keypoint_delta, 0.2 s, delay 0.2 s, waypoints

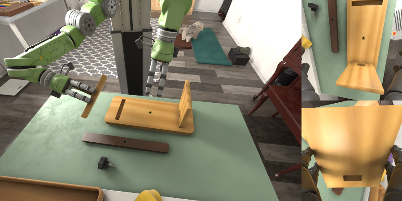R -222 421 389, 87 48 -10, 34 -74 -58, 126, tips 18 -80 143, 18 80 143, -18 76 145, -18 -75 145. L 31 334 398, -14 97 -19, 13 20 97, 126, tips 18 93 134, 18 -93 134, -18 -93 134, -18 93 134. Base. Camera 572, 3 74 67, 100 -4 0

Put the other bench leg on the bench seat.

R516513511538457527487488475t500533507i500443507m500445505r500559504 L500500500500500500500500500t500500500i500500500m500499500r500500500 B500499501
